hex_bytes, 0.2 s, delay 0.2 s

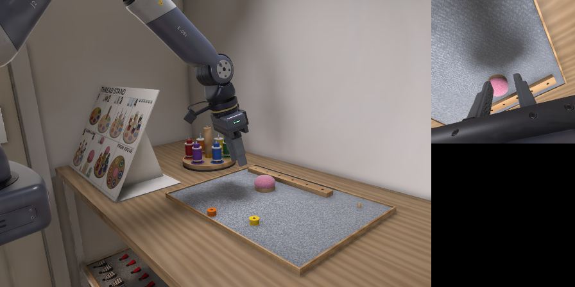R 44 241 786, 22 97 8, -35 0 94, 36. Base. Camera 333, -1 25 97, 100 5 0

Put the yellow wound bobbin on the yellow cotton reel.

89C60983A7FA7ED819A94800800800
